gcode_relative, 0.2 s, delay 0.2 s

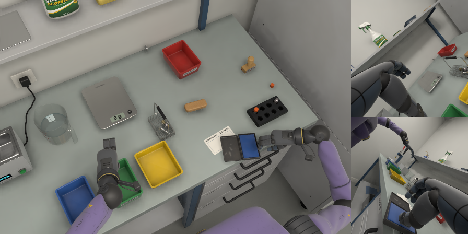R 420 -392 79, 27 42 -87, 47 72 50, 34, tips 17 15 105, 26 65 106, 7 65 106. L 581 151 254, 43 -13 -89, -85 26 -45, 83, tips 16 11 104, 26 -92 107, 7 -92 107. Camera 78 245 1393, 41 -26 -87, -48 -87 4

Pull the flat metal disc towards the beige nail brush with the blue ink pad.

T1 G91 G1 X-4.6 Y-2.8 Z-2.3 A3.9 B-2.7 C-1.9 S36.7
T2 G91 G1 X0.0 Y0.1 Z0.0
